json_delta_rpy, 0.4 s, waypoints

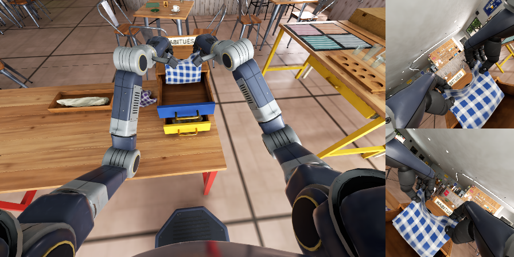R 687 -83 349, 54 20 -82, 77 28 57, 0, tips 15 43 122, 19 59 126, 3 56 126, -13 50 122, -27 52 109. L 688 34 348, 54 -20 -82, -77 28 -57, 1, tips 16 -44 122, 21 -59 125, 4 -60 124, -13 -56 121, -28 -58 109. Base. Head -6 54. Camera 107 -8 662, 58 -6 -81, -10 -100 0

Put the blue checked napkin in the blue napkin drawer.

{"right": {"position": {"x": -55.6, "y": 0.2, "z": -78.7}, "rotation": {"roll": -1.0, "pitch": 2.2, "yaw": 0.0}, "thumb": {"thumb_x": 4.2, "thumb_y": 24.2, "thumb_z": -12.1}, "index": {"index_x": 0.5, "index_y": -18.1, "index_z": -7.2}, "middle": {"middle_x": 1.2, "middle_y": -10.5, "middle_z": -5.0}, "ring": {"ring_x": 0.0, "ring_y": -0.2, "ring_z": 0.0}, "little": {"little_x": -0.1, "little_y": -0.1, "little_z": 0.0}}, "left": {"position": {"x": -56.5, "y": 1.1, "z": -78.5}, "rotation": {"roll": 1.3, "pitch": 2.7, "yaw": 0.1}, "grip": 0.00, "thumb": {"thumb_x": 0.3, "thumb_y": -6.6, "thumb_z": -2.7}, "index": {"index_x": -0.4, "index_y": 6.2, "index_z": -2.0}, "middle": {"middle_x": 0.2, "middle_y": 1.3, "middle_z": -0.7}, "ring": {"ring_x": 0.0, "ring_y": -0.6, "ring_z": 0.0}, "little": {"little_x": 0.1, "little_y": 0.0, "little_z": 0.0}}, "base": {"forward": -0.1, "left": 0.2, "turn_left": 0.0}}
